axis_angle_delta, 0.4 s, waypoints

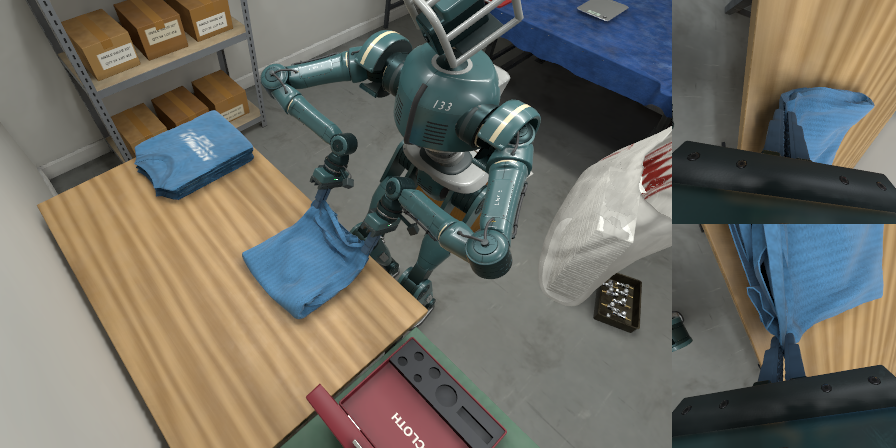R 372 -129 869, 49 0 -87, 87 -1 49, 5. L 374 91 869, 49 0 -87, 87 1 49, 3. Base. Camera 880 540 1871, -40 -46 -80, -76 65 0

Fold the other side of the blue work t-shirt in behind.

right position: -1.1 0.1 -2.9; rotation: 0.07 -1.00 0.00 1.4; gripper: 0.0
left position: -1.2 0.0 -3.0; rotation: -0.06 -1.00 -0.02 1.1; gripper: 0.0
base: 0.0 0.0 0.0
